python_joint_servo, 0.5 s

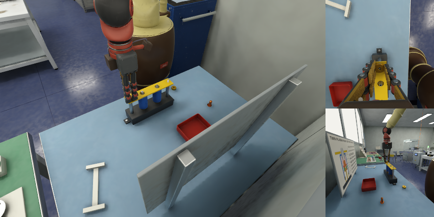R joints 44 12 32 96 0 40 54, 411 -374 968, 0 0 -100, -99 14 0, 23. Torso joints 258. Camera 785 -570 1377, -46 45 -76, 67 74 4
arm.servo_j([0.777, 0.216, 0.556, 1.676, -0.004, 0.690, 0.940])
arm.gripper.move(0.023)
torso.move(0.258)

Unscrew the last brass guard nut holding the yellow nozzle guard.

arm.servo_j([0.776, 0.216, 0.557, 1.674, -0.004, 0.691, -0.202])
arm.gripper.move(0.014)
